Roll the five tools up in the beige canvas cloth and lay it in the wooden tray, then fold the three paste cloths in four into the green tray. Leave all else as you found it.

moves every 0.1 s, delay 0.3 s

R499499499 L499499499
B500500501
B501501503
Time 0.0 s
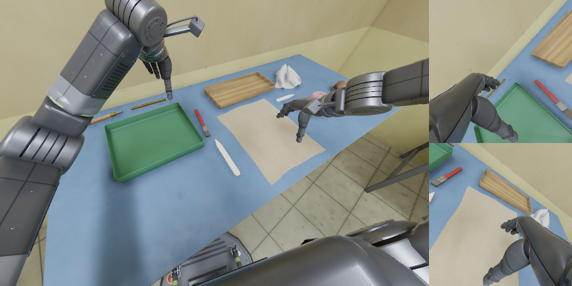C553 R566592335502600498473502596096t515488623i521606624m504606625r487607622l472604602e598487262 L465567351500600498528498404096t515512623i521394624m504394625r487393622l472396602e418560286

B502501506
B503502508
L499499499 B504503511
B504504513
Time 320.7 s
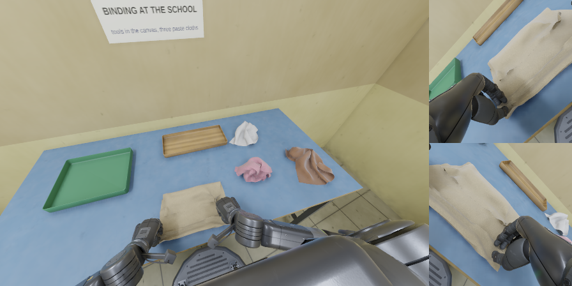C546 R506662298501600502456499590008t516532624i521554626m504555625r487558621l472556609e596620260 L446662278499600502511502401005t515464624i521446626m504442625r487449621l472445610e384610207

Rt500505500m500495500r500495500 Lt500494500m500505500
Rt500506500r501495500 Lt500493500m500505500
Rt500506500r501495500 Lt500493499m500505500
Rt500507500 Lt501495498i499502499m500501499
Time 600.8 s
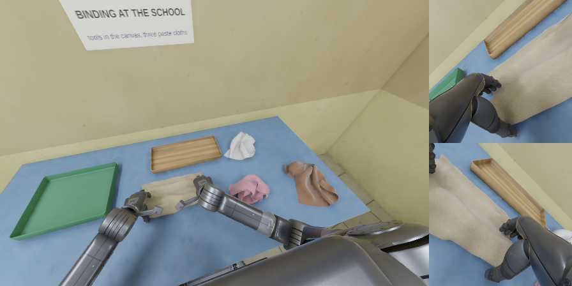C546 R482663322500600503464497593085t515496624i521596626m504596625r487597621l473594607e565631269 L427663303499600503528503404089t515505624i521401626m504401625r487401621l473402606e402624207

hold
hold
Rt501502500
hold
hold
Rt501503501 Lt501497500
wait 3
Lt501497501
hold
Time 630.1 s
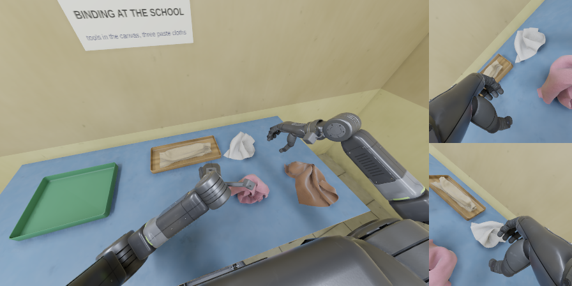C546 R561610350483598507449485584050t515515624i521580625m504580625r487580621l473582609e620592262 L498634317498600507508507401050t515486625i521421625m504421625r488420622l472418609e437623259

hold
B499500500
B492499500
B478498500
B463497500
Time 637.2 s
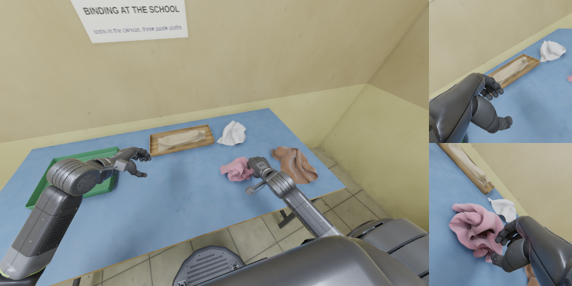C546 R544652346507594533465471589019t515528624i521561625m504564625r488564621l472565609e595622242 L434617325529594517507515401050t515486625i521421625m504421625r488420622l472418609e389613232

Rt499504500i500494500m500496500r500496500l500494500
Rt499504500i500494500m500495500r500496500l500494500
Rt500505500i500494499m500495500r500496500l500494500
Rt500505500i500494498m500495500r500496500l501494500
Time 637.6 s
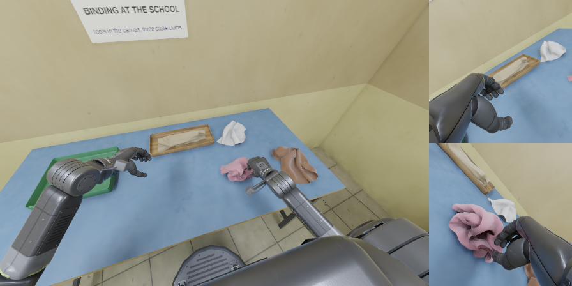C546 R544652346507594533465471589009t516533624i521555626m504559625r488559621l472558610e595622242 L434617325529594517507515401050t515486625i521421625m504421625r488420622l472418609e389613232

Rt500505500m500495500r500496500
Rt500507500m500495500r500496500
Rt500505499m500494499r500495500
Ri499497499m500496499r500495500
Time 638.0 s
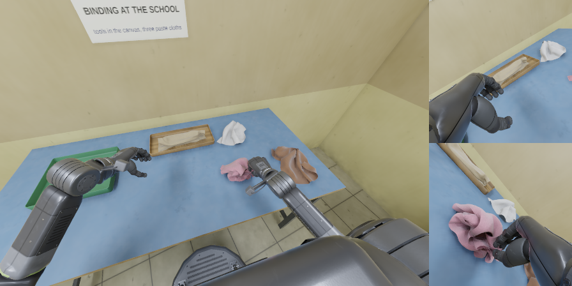C546 R544652346507594533465471589002t515535625i522550625m504554626r488554621l472551610e595622242 L434617325529594517507515401050t515486625i521421625m504421625r488420622l472418609e389613232

Rt501511497r500496500
Rt501515495i499494498m500498498
R500494500t502520494i499492497m500496498
R499481500499499502500t502520493r500499500
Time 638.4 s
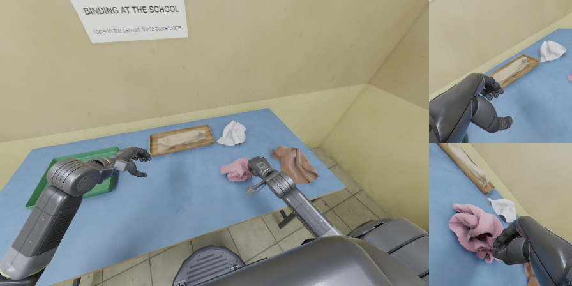C546 R544652346507594533465471589000t515535626i522550625m504550626r487549622l473549610e595622242 L434617325529594517507515401050t515486625i521421625m504421625r488420622l472418609e389613232

R499469500i499491496
R500463501499498503500m500495497
R500463500499498503500
R500463501499498503500
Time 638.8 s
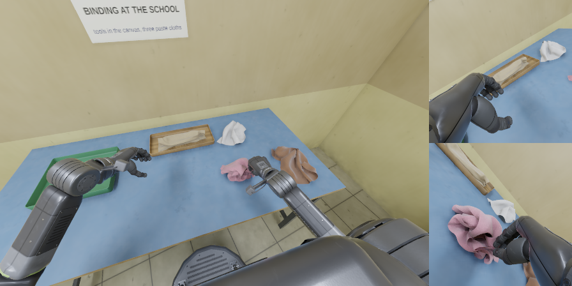C546 R544648346505594533465471589000t515538625i522551626m504551626r487547622l473549610e597621244 L434617325529594517507515401050t515486625i521421625m504421625r488420622l472418609e389613232

R499468500499499502500
R499481500499499501500
hold
hold
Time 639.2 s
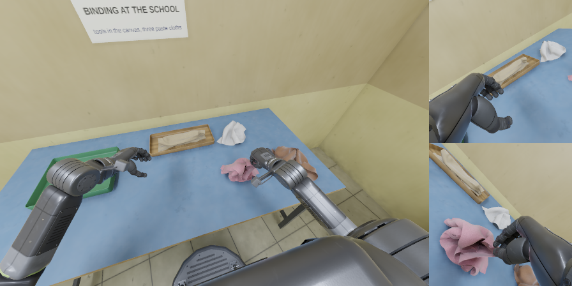C546 R543634346501595532464471589000t515538625i522552626m503552626r487547622l473549610e602617250 L434617325529594517507515401050t515486625i521421625m504421625r488420622l472418609e389613232

hold
hold
hold
hold
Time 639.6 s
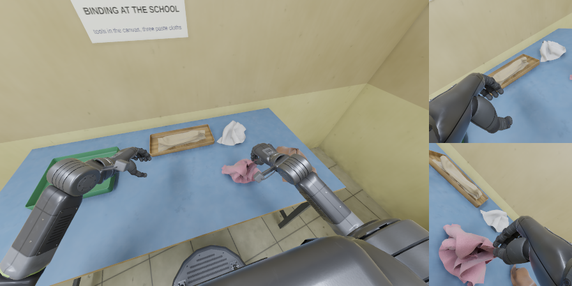C546 R543631346500595531464471589000t515538625i522551626m503552626r487547622l473549610e602616251 L434617325529594517507515401050t515486625i521421625m504421625r488420622l472418609e389613232

hold
hold
hold
hold
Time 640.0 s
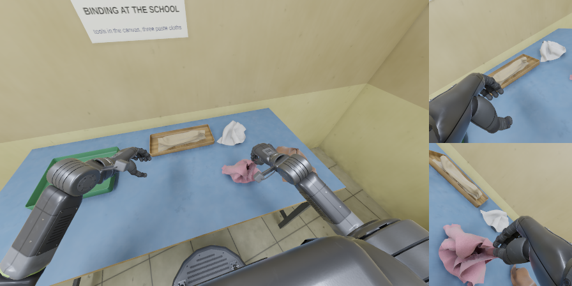C546 R543631346500595531464471589000t515538625i522551626m503552626r487547622l473549610e602616251 L434617325529594517507515401050t515486625i521421625m504421625r488420622l472418609e389613232

hold
hold
hold
hold
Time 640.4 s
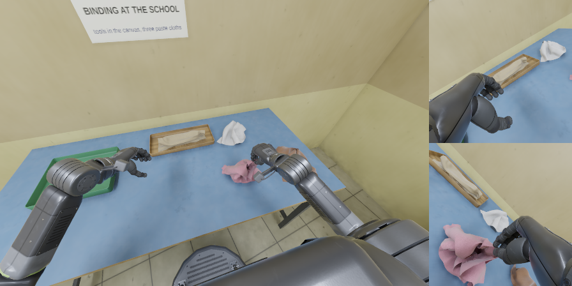C546 R543631346500595531464471589000t515538625i522551626m503552626r487547622l473549610e602616251 L434617325529594517507515401050t515486625i521421625m504421625r488420622l472418609e389613232

hold
hold
hold
hold
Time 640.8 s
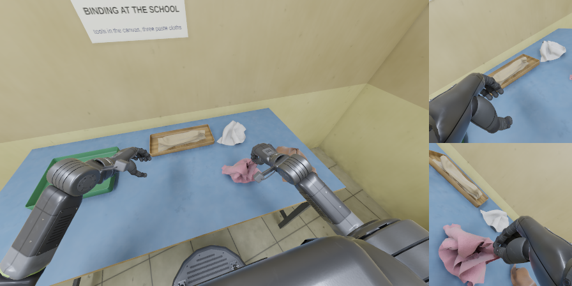C546 R543631346500595531464471589000t515542624i522550625m503551625r487547622l473549610e602617251 L434617325529594517507515401050t515486625i521421625m504421625r488420622l472418609e389613232

hold
hold
hold
hold
hold
hold
hold
Ri498492497
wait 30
R495487501501499501500
R490473502502498502500
R485457504504497502500
R481449504505497503500
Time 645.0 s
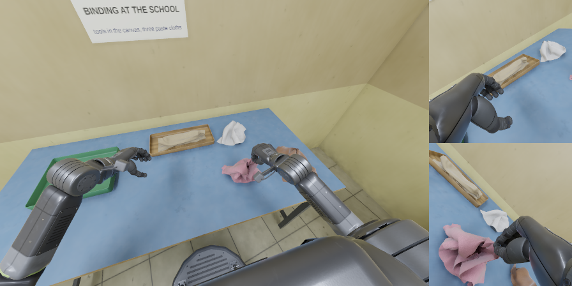C546 R543631346500595531464471589000t515543624i521551625m503551625r487547622l473549610e602616251 L434617325529594517507515401050t515486625i521421625m504421625r488420622l472418609e389613232

R479444504505496503500
R479444503505495504500
R479445504505495503500
R477445505506495504500
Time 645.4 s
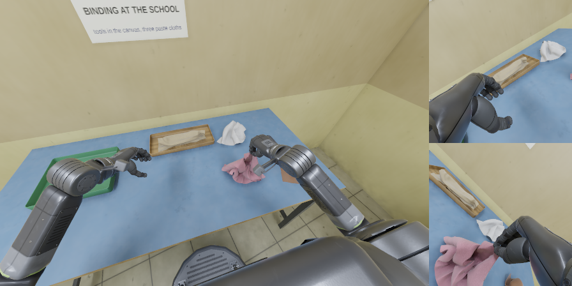C546 R538616347497593536462466586000t515543624i521550625m503551625r487547621l473549610e602616260 L434617325529594517507515401050t515486625i521421625m504421625r488420622l472418609e389613232

R474446506506495504500
R472447507507494504500
R471448509507494503500
R471448509507494503500
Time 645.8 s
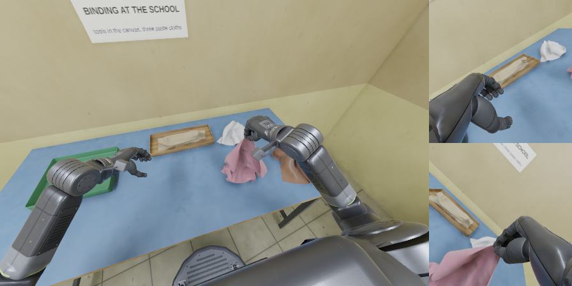C546 R529594349490590542458458580000t515543624i521551626m503551626r487547622l473549610e598612277 L434617325529594517507515401050t515486625i521421625m504421625r488420622l472418609e389613232

R472448507507494504500
R472449504507494504500 L500499499
R471450502508493503500
R470450500508493503500
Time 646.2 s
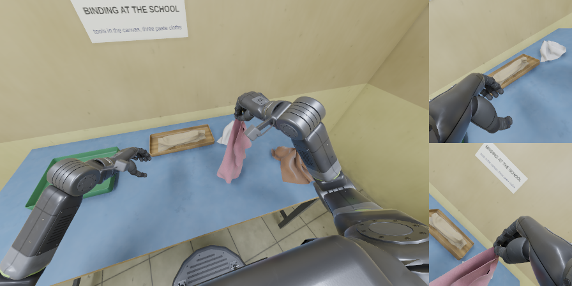C546 R516571353482585549454448572000t515543624i521551626m503551626r487547622l473549610e586603301 L434617325529594517507515401050t515486625i521421625m504421625r488420622l472418609e389613232

R472454500507493503500
R477461500505495502500
R483472500504496501500
R489480499503497501500
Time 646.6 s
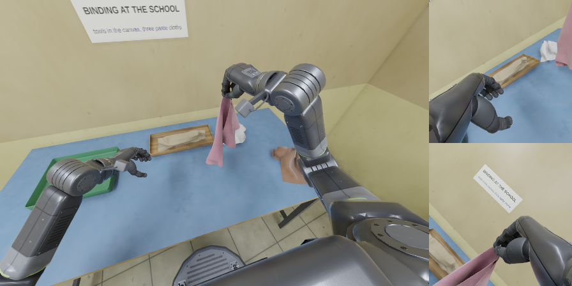C546 R504551354473579556450439562000t515543624i521551626m503552626r487547621l473549610e574592314 L434617324529594517507515401050t515486625i521421625m504421625r488420622l472418609e389613231

R495489499
R499495499
R500499499501500501500
hold
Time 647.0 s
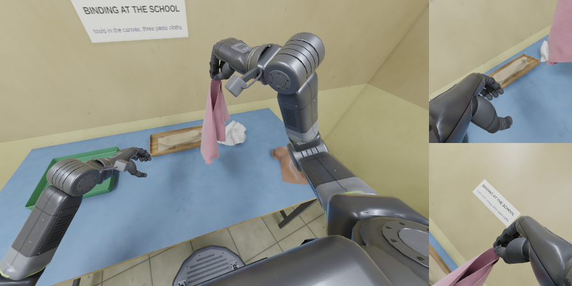C546 R498541354470576558447436556000t515543624i521551626m503552626r487547621l473549610e569587318 L434617324529594517507515401050t515486625i521421625m504421625r488420622l472418609e389613231

R501499499
hold
hold
hold
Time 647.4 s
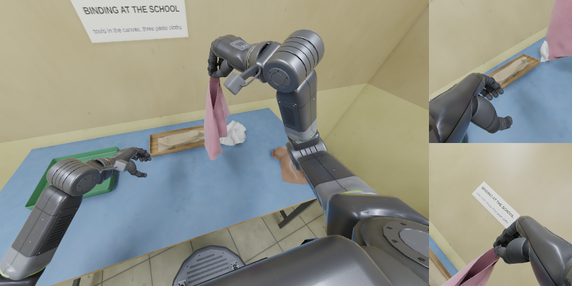C546 R497540354469575558448435555000t515543624i521551626m503552626r487547621l473549610e569587318 L434617324529594517507515401050t515486625i521421625m504421625r488420622l472418609e389613231

hold
hold
hold
hold
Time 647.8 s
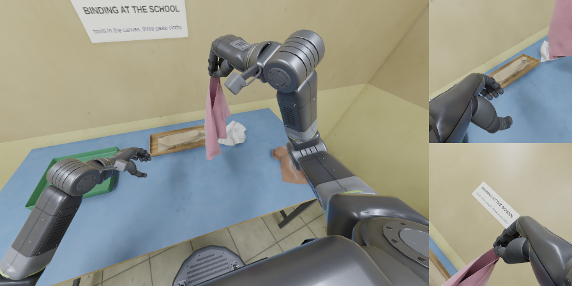C546 R498540354469575558448435555000t515543624i521551626m503552626r487547621l473549610e569587318 L434617324529594517507515401050t515486625i521421625m504421625r488420622l472418609e389613231

hold
hold
hold
hold
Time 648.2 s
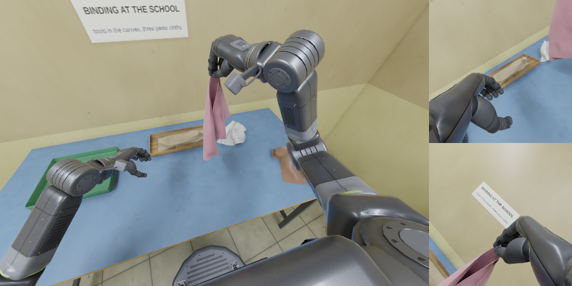C546 R498540354469575558448435555000t515543624i521551626m503552626r487547621l473549610e569587318 L434617324529594517507515401050t515486625i521421625m504421625r488420622l472418609e389613231

hold
hold
hold
hold
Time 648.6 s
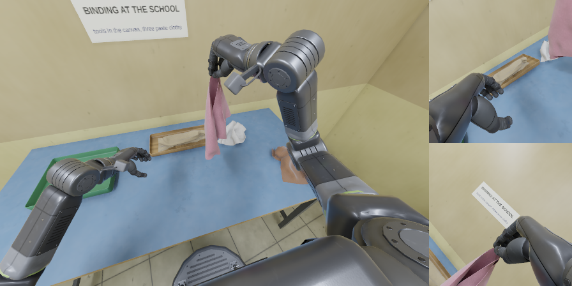C546 R498540354469575558448435555000t515543624i521551626m503552626r487547621l473549610e569587318 L434617324529594517507515401050t515486625i521421625m504421625r488420622l472418609e389613231

hold
hold
hold
hold
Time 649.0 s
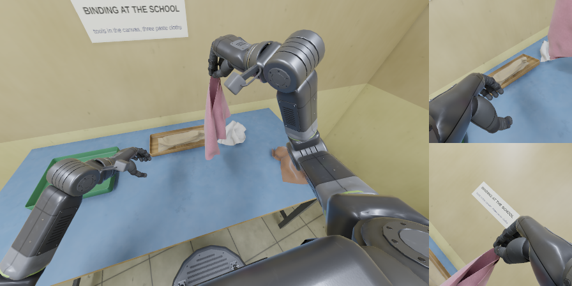C546 R498540354469575558448435555000t515543624i521551626m503552626r487547621l473549610e569587318 L434617324529594517507515401050t515486625i521421625m504421625r488420622l472418609e389613231

hold
hold
hold
hold
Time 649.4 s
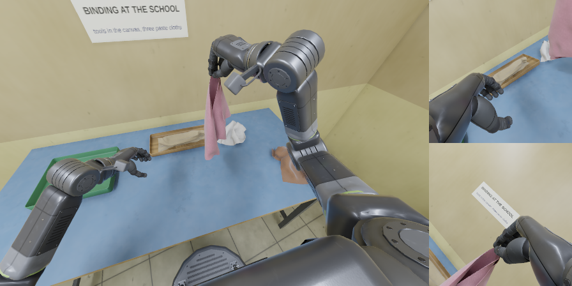C546 R498540354469575558448435555000t515543624i521551626m503552626r487547621l473549610e569587318 L434617324529594517507515401050t515486625i521421625m504421625r488420622l472418609e389613231

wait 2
L503502505500500495500t500504500i500496500m500496500r500496500l500496500
L507506511500500490500t500505500i500495500m500495500r500495500l500495500
L510510519499500485500
L511513523500499482500
L512514526500499481500
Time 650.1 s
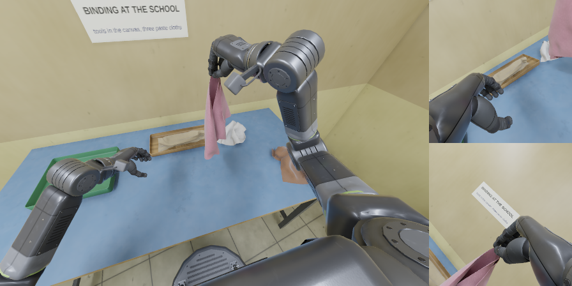C546 R498540354469575558448435555000t515543624i521551626m503552626r487547622l473549610e569587318 L435617326533593516507515401053t515488625i521419625m504419625r488418622l472416609e391614232

L513515525500499480500
L513514525500499480500
L513515525500499480500
L513515526501499480500
